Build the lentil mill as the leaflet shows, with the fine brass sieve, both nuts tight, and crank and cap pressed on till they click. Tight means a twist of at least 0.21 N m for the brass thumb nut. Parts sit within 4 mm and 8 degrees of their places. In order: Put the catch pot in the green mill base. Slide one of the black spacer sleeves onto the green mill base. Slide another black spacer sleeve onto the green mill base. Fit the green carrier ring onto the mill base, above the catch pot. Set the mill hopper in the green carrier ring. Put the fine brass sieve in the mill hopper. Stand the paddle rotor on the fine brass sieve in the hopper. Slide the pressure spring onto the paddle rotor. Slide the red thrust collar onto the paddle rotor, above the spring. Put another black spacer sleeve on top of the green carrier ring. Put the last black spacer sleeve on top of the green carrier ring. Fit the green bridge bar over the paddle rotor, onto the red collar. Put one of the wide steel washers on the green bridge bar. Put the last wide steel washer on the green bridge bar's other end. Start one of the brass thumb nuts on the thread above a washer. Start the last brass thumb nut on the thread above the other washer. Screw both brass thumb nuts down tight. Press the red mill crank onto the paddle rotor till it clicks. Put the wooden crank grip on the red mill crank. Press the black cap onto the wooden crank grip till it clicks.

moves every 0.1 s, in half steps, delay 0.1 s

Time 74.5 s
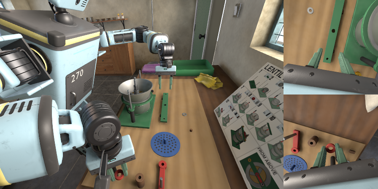C532 R478598296501600500406501467027e411525263 L529595411496597474402501519048e499528494

R501418504e494476498
R500430513e501480504
R501442536e515480505
R506444559e532470510
R510448581
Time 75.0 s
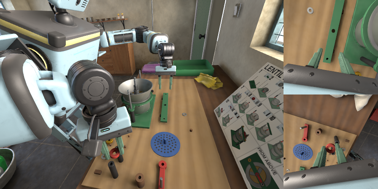C532 R478578302501600500406501467027e410519264 L529595411496597474402501519048e499528494

R509452589
R508454593
R509456595e562456530
R511460598e567450540
R511464598
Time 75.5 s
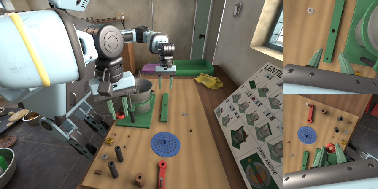C532 R481565326501600500406501467027e425509270 L529595411496597474402501519048e499528494

R511470598
R512476600
R511486602e568464564
R511492604
R511498604
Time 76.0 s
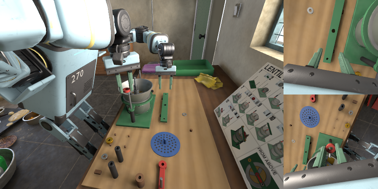C532 R483559350500600500406500467027e444498284 L529595411496597474402500519048e499528494

R509502602
R511506604e557482584
R509510602
R508512593
R507512582
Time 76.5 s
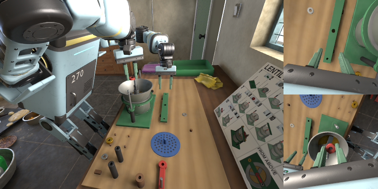C532 R486560381500600500406500467027e461493306 L529595411496597474402501519048e499528494

R506510561
R504506539
R502502520
hold
hold
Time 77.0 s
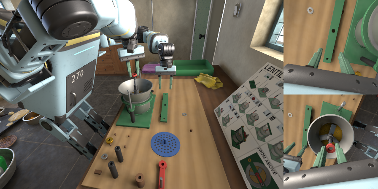C532 R487562393500600500406500467027e467494319 L529595411496597474402501519048e499528494

hold
R500504500
R500508500
R500510500
R500510500
R500510500
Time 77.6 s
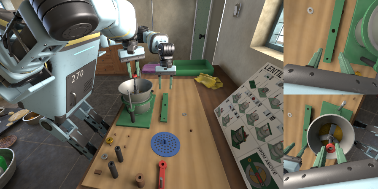C532 R487563393501600500406501467027e468495319 L529595411496597474402501519048e499528494

R500510500
R500510500e499498502
R500510500
R500510500
R500510500
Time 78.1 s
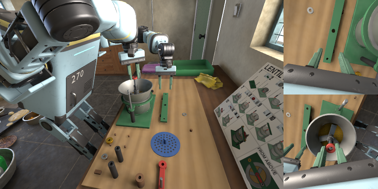C532 R487566393501600500406501467027e468495320 L529595411496597474402500519048e499529494

R500510500
R500510500500498500500
R500508500
hold
hold
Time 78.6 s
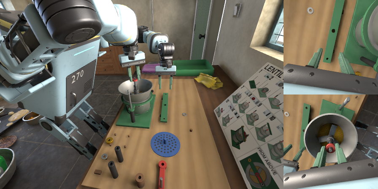C532 R487569393500600500406500466027e469497320 L529595411496597474402501519048e499528494

R500516500
R499530502
R499532502
R500524500500500500514
R500514500500500500512
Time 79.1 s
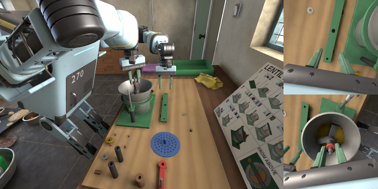C532 R487574393500600500406500466027e470499320 L529595411496597474402501519048e499528494

hold
hold
R500498500
R500488500
R503478497
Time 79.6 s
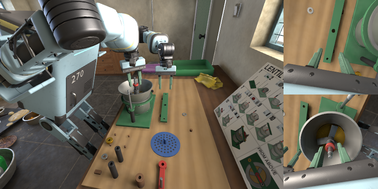C532 R487575393500600500406500466039e470500320 L529595411496597474402501519048e499528494

R511480485
R521486467
R534488446e483496461
R544490430
R544490415
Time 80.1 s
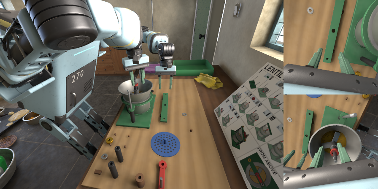C532 R493571384500600500406500466039e468499315 L529595411496597474402501519048e499528494

R537492405
R526492399
R512494397e455506431
R496498396e445506428
R481504395e438510425
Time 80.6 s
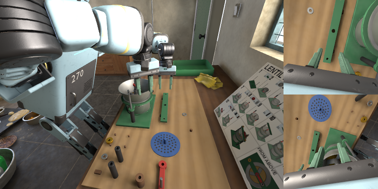C532 R500569358500600501406501466039e458501297 L529595411496597474402501519048e499528494

R470516398e437520429
R466522403e432522432
R458534409e430526437
R454540416
R450548421
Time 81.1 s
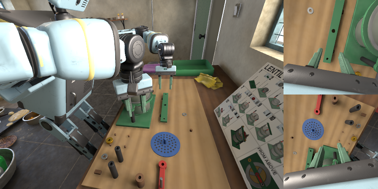C532 R491575332501600500406501466039e440506278 L529595411496597474402501519048e499528494

R447552422
R449552425
R450550427
R452544432
R456538440
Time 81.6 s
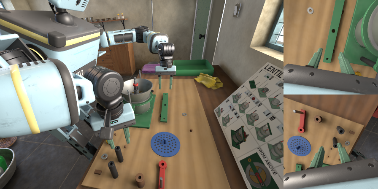C532 R477588312501600500406501466039e419518266 L529595411496597474402501519048e499528494

R469528454
R480520470
R492510485
hold
R500500500
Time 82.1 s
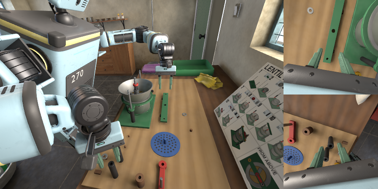C532 R471594303500600500406501466039e407523263 L529595411496597474402501519048e499528494

hold
R500502500500502500500
R500512500
R500524500e508496501
R500534500
R500538500
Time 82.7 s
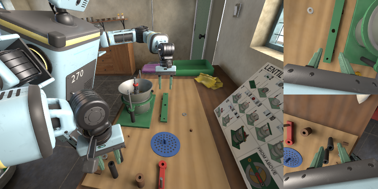C532 R471596303500600500406500467039e407523263 L529595411496597474402501519048e499528494

R497534501
R500524500
R500512500
hold
hold
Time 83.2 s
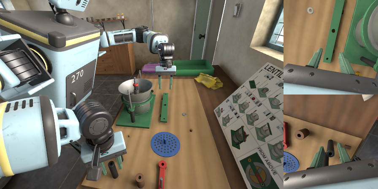C532 R471604303500600500406500467039e409525263 L529595411496597474402501519048e499528494

R500500500498500499461
hold
hold
hold
R500496500
R500480500
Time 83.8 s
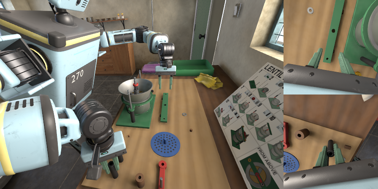C532 R471604303501600499406500467019e409524263 L529595411496597474402501519048e499528494

R500458500
R499438502
R501424504
R505416518
R509414537
